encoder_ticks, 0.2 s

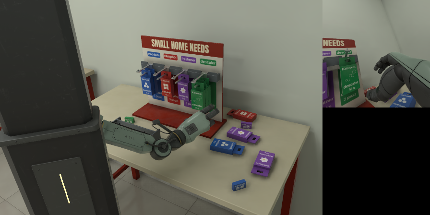R joints 101 -2 66 -51 48 93, 168 -521 897, 77 -57 -29, -32 -73 60, 70, tips 20 12 149, 31 100 150, 8 100 150, -13 48 80. Torso joints 753. Base. Camera -857 -204 1522, 87 -12 -47, -18 -98 -9
3197,2024,2799,1465,2599,3112,70,20,12,149,31,100,150,8,100,150,-13,48,80,753,0,0,2048

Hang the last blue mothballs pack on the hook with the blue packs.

3234,2050,2794,1345,2636,3145,69,20,12,149,31,100,150,8,100,150,-13,48,79,753,0,0,2048
